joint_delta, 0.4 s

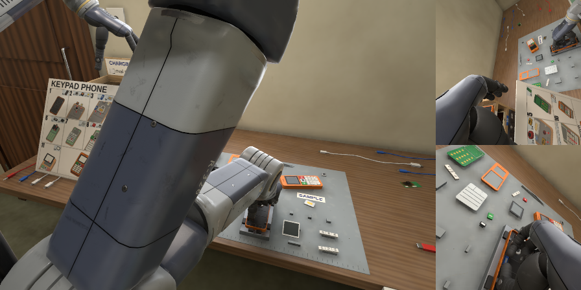R joints 29 -31 -14 106 5 -39 -20, 326 -199 840, 0 0 -100, 100 -4 0, 4, tips 18 33 106, 19 59 108, 7 44 65, -10 42 57, -22 41 52. L joints 62 61 -63 107 86 -90 -29, 429 196 1153, 0 0 -100, -42 91 0, 96, tips 15 12 123, 21 -106 124, 4 -106 125, -13 -107 122, -28 -104 102. Torso joints 731. Base. Camera -141 -245 1294, 83 25 -49, 29 -96 1

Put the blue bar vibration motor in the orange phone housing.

R500500500503499497501504t500498500i500504500m500500506r501497503l500499503 B500500500
